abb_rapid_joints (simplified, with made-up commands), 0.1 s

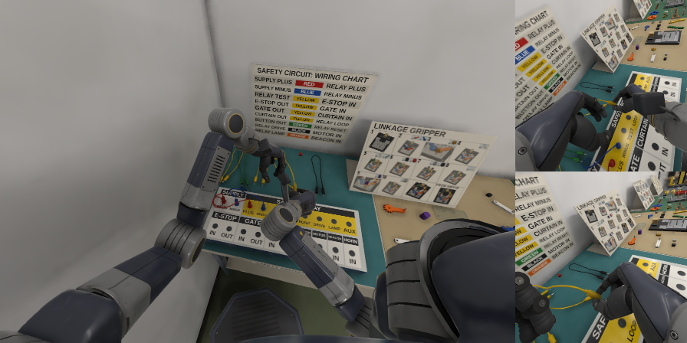R joints -59 -9 26 112 -52 -92 139, 435 -220 138, 75 -3 -66, -8 -100 -5, 2, tips 15 34 124, 16 57 126, 7 45 63, -10 42 56, -22 42 51. L joints -22 49 -12 76 37 -99 -11, 446 -130 234, -30 -4 -95, -45 89 11, 24, tips 15 -27 124, 24 -67 125, 7 -67 126, -10 -40 66, -22 -39 59. Torso joints 702. Base. Head -11 52. Camera 107 -16 707, 61 -12 -78, -19 -98 0
T_ROB_R: MoveAbsJ [-58.6,-8.6,26.1,111.7,-51.6,-91.6,138.7], v10, fine, tool0;
T_ROB_R: g_MoveTo 2.0;
T_ROB_R: Set_thumb [15.2,33.8,124.1];
T_ROB_R: Set_index [16.0,56.6,125.6];
T_ROB_R: Set_middle [6.6,45.1,62.8];
T_ROB_R: Set_ring [-9.7,42.1,56.2];
T_ROB_R: Set_little [-22.1,42.0,50.8];
T_ROB_L: MoveAbsJ [-22.3,48.6,-12.5,75.9,37.2,-98.6,-10.5], v10, fine, tool0;
T_ROB_L: g_MoveTo 24.3;
T_ROB_L: Set_thumb [15.1,-27.3,124.2];
T_ROB_L: Set_index [23.6,-66.6,125.5];
T_ROB_L: Set_middle [6.6,-66.6,125.6];
T_ROB_L: Set_ring [-9.6,-40.3,65.9];
T_ROB_L: Set_little [-21.5,-39.0,59.4];
Set_torso [701.9];
Set_base [0.0,0.0,0.0];
Set_head [-11.0,51.5];

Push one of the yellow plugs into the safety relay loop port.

T_ROB_R: MoveAbsJ [-62.6,-15.8,19.7,113.3,-56.6,-90.3,148.4], v300, fine, tool0;
T_ROB_R: g_MoveTo 0.3;
T_ROB_R: Set_thumb [16.1,41.8,122.0];
T_ROB_R: Set_index [17.8,48.1,122.8];
T_ROB_R: Set_middle [6.5,44.5,63.3];
T_ROB_R: Set_ring [-9.8,42.2,56.1];
T_ROB_R: Set_little [-21.8,42.1,50.7];
T_ROB_L: MoveAbsJ [-23.7,52.7,-11.0,68.5,43.4,-99.3,-16.3], v300, fine, tool0;
T_ROB_L: g_MoveTo 24.6;
T_ROB_L: Set_thumb [15.0,-27.4,124.2];
T_ROB_L: Set_index [23.6,-66.5,125.5];
T_ROB_L: Set_middle [6.5,-67.0,125.6];
T_ROB_L: Set_ring [-9.6,-40.3,66.1];
T_ROB_L: Set_little [-21.3,-38.8,59.1];
Set_base [0.1,0.1,0.0];
Set_head [-10.9,51.5];
